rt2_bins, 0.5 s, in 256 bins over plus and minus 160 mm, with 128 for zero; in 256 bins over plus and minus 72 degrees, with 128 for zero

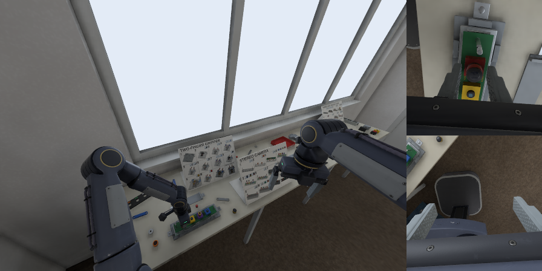R 400 -197 428, 0 0 -100, 0 -100 0, 110. L 368 205 64, 0 0 -100, 75 66 0, 36. Base. Camera 59 21 830, 81 20 -55, 24 -97 0

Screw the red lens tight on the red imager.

0 128 128 128 128 128 128 0 128 128 128 128 128 134 182 128 128 128
